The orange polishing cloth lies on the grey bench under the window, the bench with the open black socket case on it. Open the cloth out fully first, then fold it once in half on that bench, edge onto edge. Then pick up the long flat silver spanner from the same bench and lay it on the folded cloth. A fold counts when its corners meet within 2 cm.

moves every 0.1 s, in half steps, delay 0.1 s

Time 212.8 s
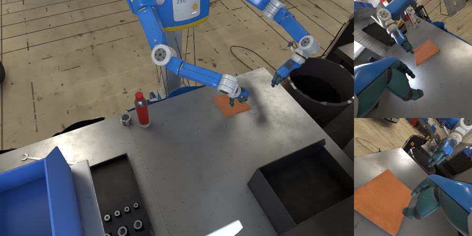C555 R575737444500600500592500540024t515520624i515574625m506543574e483685473 L626725467499600500581500559024t515480625i515426625m506456574e627677557

L467496488 B500516500
L469496490 B500515500
L473496490 B499514500
L475496491 B499512500
L478496493 B500511500
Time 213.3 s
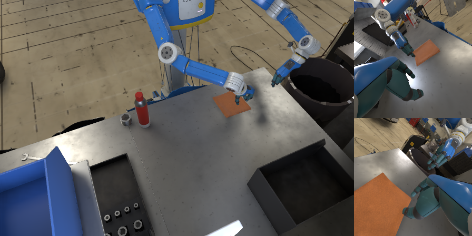C555 R582737447500600500592500539024t515520624i515574625m506543574e490685477 L627725467499600500581500559024t515480625i515426625m506456574e633678559

L478496493 B500510500
L482496493 B500508500
L486496495 B500506500
L490496499 B500504500
L492496500
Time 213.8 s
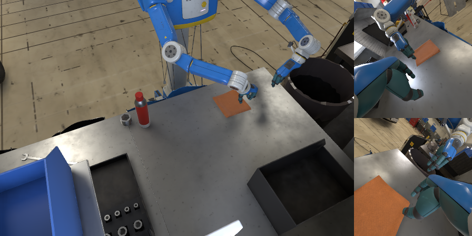C555 R586737449500600500592500539024t515520624i515574625m506543574e494685479 L627725467499600500581501559024t515480625i515426625m506456574e636678560

hold
hold
hold
hold
hold
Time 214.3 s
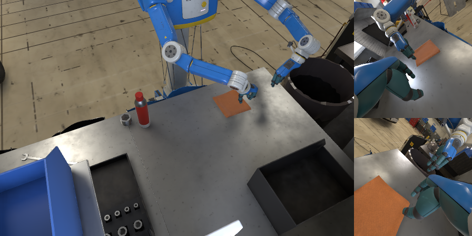C555 R586737449500600500592500539024t515520624i515574625m506543574e495685479 L626725467499600500581500559024t515480625i515426625m506456574e637679560

R500528502502500496500 L490520495500510500500
R500556504502500494500 L481540489500518498500
R498546502502500496500 L481532491500514498500
hold
R496496502
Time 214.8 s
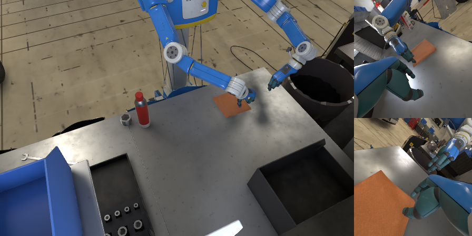C555 R586745449503600502592497539024t515520624i515574625m506543574e496688481 L624731465500600500585500552024t515480625i515426625m506456574e634680556

hold
hold
L498498500
R498504500500500498500
R498508502
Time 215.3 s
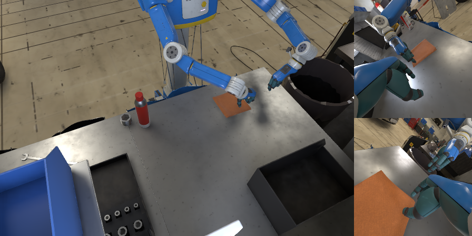C555 R586745449503600501592497540024t515520624i515574625m506543574e496688481 L624731465500600500585500552024t515480625i515426625m506456574e634680556

R498508504
R498508504
R496506502
R496504502
R496502502
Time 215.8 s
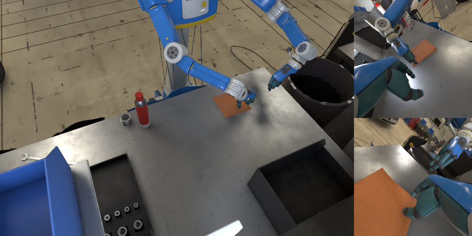C555 R586748449504600501592496540024t515520624i515574625m506543574e497689482 L624731465500600500585500552024t515480625i515426625m506456574e634680556

R498502502
hold
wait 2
R496498500
Rt500500501
hold
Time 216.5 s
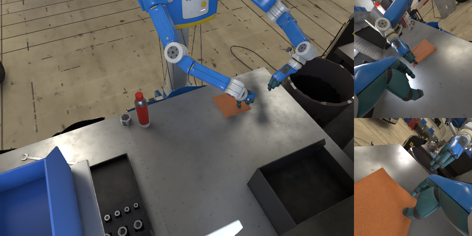C555 R586748449504600501592496540024t515519624i515574625m506543574e497689482 L624731465500600500585500552024t515480625i515426625m506456574e634681556

hold
R494500500t500505500i500496500
R492500498
R490500499i500496500
R490500499502500498500t500507498i501495499
R490500499t500514497i501488498m500500497
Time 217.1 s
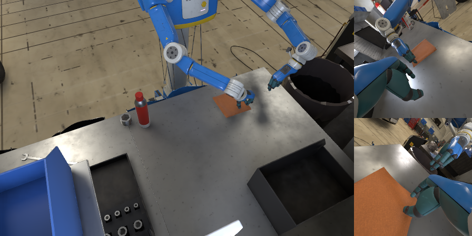C555 R585748449504600501592496540018t515524625i515570625m506543574e496689482 L624731465500600500585500552024t515480625i515426625m506456574e634680556

Rt501518495i502484496
R494498500500500496500t501514497m500500497
R494496500t501506499i501495499m500500497
Rt500498501i499502501m500500497
Rt500496502i499504502m500500497
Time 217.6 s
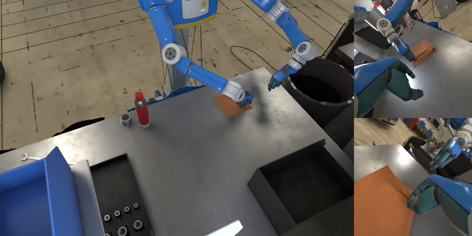C555 R584748449506600502592494540000t516540621i517556622m506543569e495690482 L624731465500600500585500552024t515480625i515426625m506456574e634681556

Rt499495502i499504502m500500497
Rt499496502i499504502m500501498
hold
Rm500500502
Rm500500503
Rm500500504
Rt500498501
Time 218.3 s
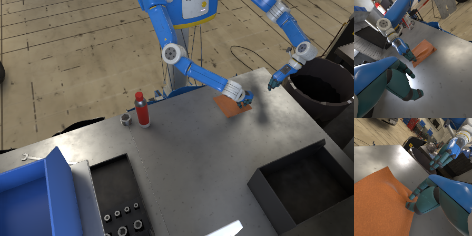C555 R584748449506600502592494540002t515535623i516561625m506544568e495690482 L624731465500600500585500552024t515480625i515426625m506456574e634680556

R494498500t500503499i500496499m500500502
R492498500t501509497i501490497m500500499
R492498498t501516495i502484495m500500497
Ri502487495
R494496500t501511496m500500497
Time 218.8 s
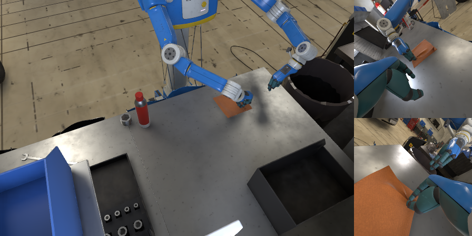C555 R584748448506600502592494540000t516540622i516555623m506544569e494690482 L624731465500600500585500552024t515480625i515426625m506456574e634680556

Rt501512496i502488496m500500497
Rm500500497
Ri502488495m500500497
Rt501513495i502487495m500501498
Rt501514495m500501498
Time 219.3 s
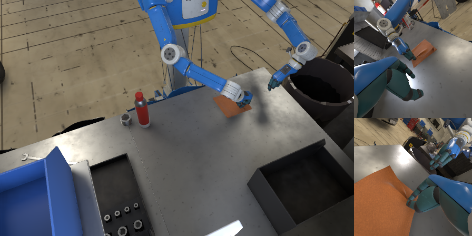C555 R583748448506600502592494539000t516541623i516555624m506544564e494690482 L624731465500600500585500552024t515480625i515426625m506456574e634680556

hold
hold
Ri502486494
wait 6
R496494502
R494488502
R490484503
R488478505
R486476505
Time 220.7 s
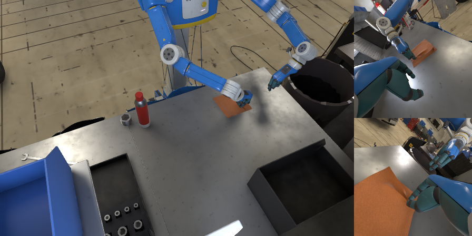C555 R583747448506600502592494540000t516541623i516555624m506545563e492691482 L624731465500600500585500552024t515480625i515426625m506456574e634680556

R486474503
R488478503
R490482503
R492488502
hold
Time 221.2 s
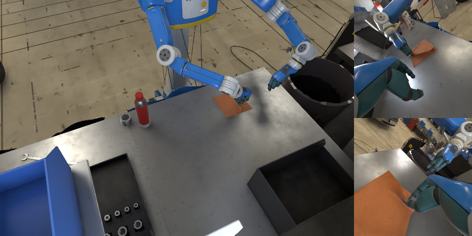C555 R580742449506600502592494540000t516541623i516555624m506545563e488691480 L624731465500600500585500552024t515480625i515426625m506456574e634680556

R498496502502500500500
R498498502
R498498502500500500500
hold
hold
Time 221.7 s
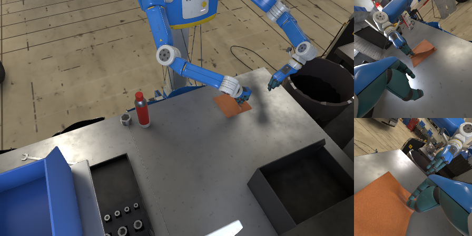C555 R580741449506600502592494539000t516541623i516555624m506545563e488691480 L624731465500600500585500552024t515480625i515426625m506456574e634680556

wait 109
R484488507498502502500 L473500492500504500500
R469480512498502504500 L449504481500506500500
R453476517498504504500 L424508470500508500500
R445474519498504504500 L412510463500510500500
R441480520498504504500 L406516462500512500500
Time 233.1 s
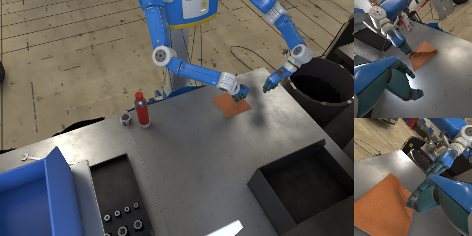C555 R575738451503600501592497538000t515541623i516556624m506545563e481693480 L616733462500600500587500549024t515480625i515426625m506456574e631682552

R441486522498504504500 L410522463500512500500
R441492524500506504500 L414532465500510498500
R443498521 L420536471500508498500
R453502519500502500500 L439536478
R467502514500502500500 L463532488500502498500
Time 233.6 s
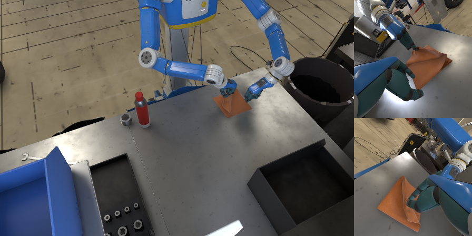C555 R560736456500600500594500534000t515541623i516555624m506545563e465696481 L593740452500600501592499540024t515480625i515426625m506456574e619685539

R482500507 L484518495
hold
hold
hold
R500496504
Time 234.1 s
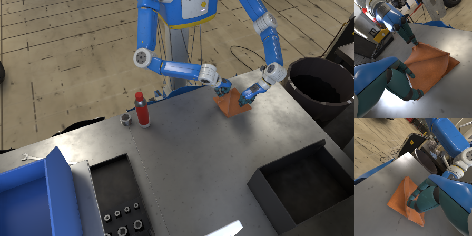C555 R555737457500600500594500533000t515541623i516555624m506545563e460697483 L588745449501600501592498539024t515480625i515426625m506456574e615687537

hold
hold
hold
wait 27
L500500502
L502504500
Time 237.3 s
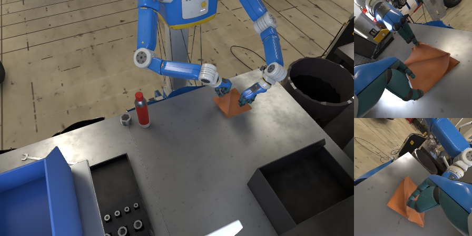C555 R555736458500600500594500533000t515542623i516555624m506545563e460697483 L588745450501600501592499539024t515480625i515426625m506456574e615687537

L502506498
L500508500
L498508502
L500506502
L500504502
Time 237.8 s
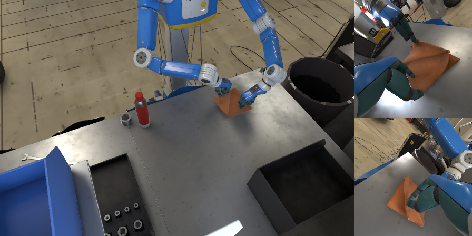C555 R555736458500600500594500533000t515542623i516555624m506545563e460697483 L588748449501600501592499539024t515480625i515426625m506456574e613687536

hold
hold
L500500502
hold
hold
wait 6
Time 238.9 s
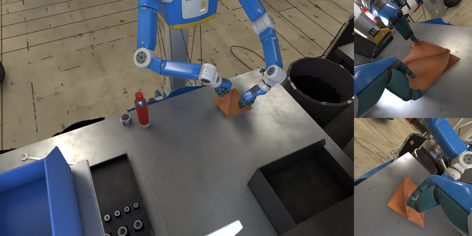C555 R555736458500600500594500533000t515542623i516555624m506545563e460697483 L588748449501600500592499539024t515480625i515426625m506456574e613687536

hold
Li499500500
Rt500497502i499503502m500499508
Rt500499502i499502502m500499512
Ri500501502
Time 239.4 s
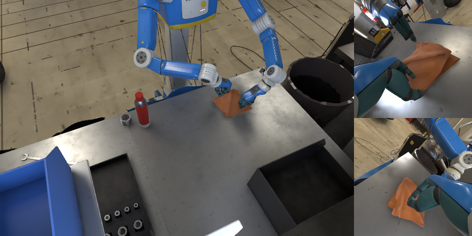C555 R555736458500600500594500533000t515542623i516554624m507544566e460697483 L588748449501600500592499539024t515481625i515426625m506456574e613687536

Rt500502501i500497501
Ri501495500 Lt500498500i500501500
Rt501507498i501493497m500500499 L498498502t501495499i501504499
Rt502514495i503486495m500500497 L496498500t501488498i502511498m500500497
Rt501510497i501491497 Lt501482496i502517496
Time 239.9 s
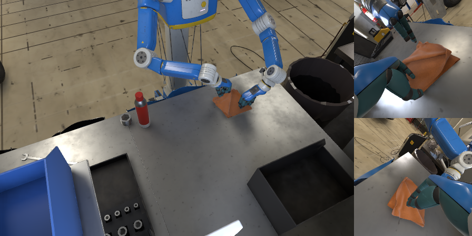C555 R555736458500600500594500533000t515542625i516553626m506544574e460697483 L588748449501600500592499539021t515478624i515428625m506456574e613687536

Rt501505499i501495499m500500497 L498498502t501483496i502516496m500500497
Rt501503498i500496498m500500497 Lt501487496i501512497m500500497
Rt501503498m500500497 Lt500496499i500503500m500500497
Ri501497499 Lt499502502i499498502m500500497
Ri501496499 Lt499504502i499496502m500500497
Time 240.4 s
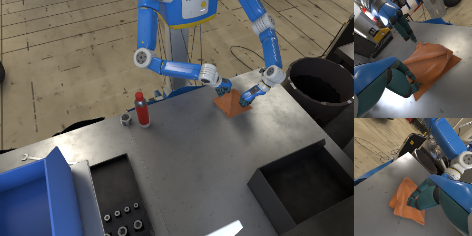C555 R555736458500600500594500533000t515542624i517553625m507544569e460697483 L588748449501600501592499539000t516461621i517444622m506456569e613687536

Lm500500497
Lt500503501i499497501m500500497
Lt500503501i499498501m500499499
Ri500497499 Lt500503501i499497501m500500501
Lt500503501m500500503
Lm500500504
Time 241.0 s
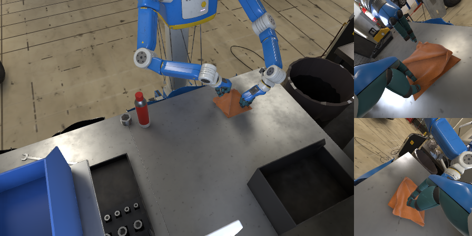C555 R555736458500600500594500533000t515542624i517553626m507544569e460697483 L588748449501600501592499539004t515467623i516439624m506456566e613687536

Lm500500504
R500498502500502500500t500503499 Li500499501m500500502
R498498502500516500500t500497500i500503500m500500501 L500498502498500504500t500504501i500496501m500500502
R494498504500530500500t500484501i499514501m500500504 L502498504496500506500t500509501i500491501m500500502
R492498502500538500500t500477500i498523501m500500505 Lt500512501i500489501m500501503
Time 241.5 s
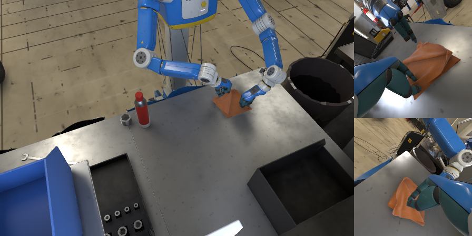C555 R555737458500600500597500526000t515541624i517554626m507544569e460698483 L588748449499600500592501539007t515469624i516437625m507456570e613687536

R492498502500540500500t500479500i498519500m500500505 L502500504t500511500i499490500m500500502
R494498502500540498500t500488499m500500502 L502500504t500510500i499492500m500500502
R494498504500540500500 L502500502500500502500t500505500i499494500
R494498502500540500500 L500498502t500501500
R496498502498540500500 L498498502500500500500m500500501
